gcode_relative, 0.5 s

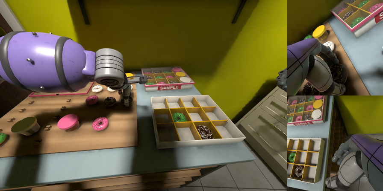R 411 -440 181, -41 68 -61, 81 -3 -59, 39, tips 15 20 124, 21 74 125, 4 74 125, -12 75 122. L 548 46 27, 0 0 -100, -100 -1 0, 49, tips 15 -15 125, 24 -79 125, 6 -80 125, -10 -41 61. Base. Camera 221 -6 323, 76 -5 -65, -7 -100 0

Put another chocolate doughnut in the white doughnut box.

T2 G91 G1 X-4.8 Y-6.7 Z34.6 A0.0 B0.0 C0.0 S34.5
